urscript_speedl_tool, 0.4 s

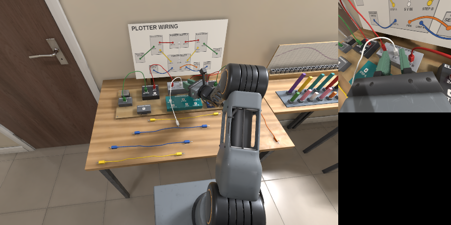R 98 593 668, -64 21 74, 75 0 66, 24. Base. Head -7 52. Camera 693, 0 78 62, 100 0 0

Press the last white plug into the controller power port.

speedl(in_tool([0.052, -0.086, -0.103, 0.55, -0.68, 0.46]), a=5)
rq_move(191)
set_base([0.000, 0.000, 0.000])
set_head([0.00, 0.00])
